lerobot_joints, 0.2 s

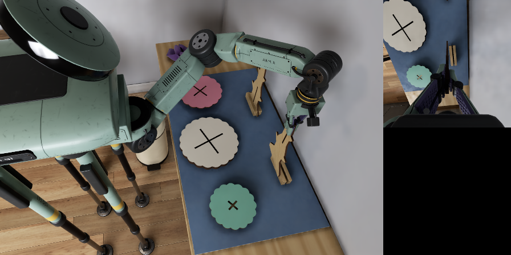R joints -35 120 75 82 -119 -106 -138, 716 -118 297, 1 0 -100, 99 -13 1, 5. Torso joints 618. Base. Camera 313 -532 999, 11 55 -82, 98 -19 0
{"j1.pos": -34.6, "j2.pos": 120.0, "j3.pos": 75.4, "j4.pos": 82.2, "j5.pos": -118.7, "j6.pos": -106.3, "j7.pos": -138.2, "grip.pos": 4, "t1.pos": 617.8, "forward.pos": 0.0, "left.pos": 0.0, "turn_left.pos": 0.0}

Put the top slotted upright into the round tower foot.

{"j1.pos": -38.9, "j2.pos": 119.3, "j3.pos": 72.0, "j4.pos": 87.4, "j5.pos": -119.8, "j6.pos": -107.1, "j7.pos": -133.7, "grip.pos": 0, "t1.pos": 617.5, "forward.pos": -0.1, "left.pos": 0.0, "turn_left.pos": 0.0}
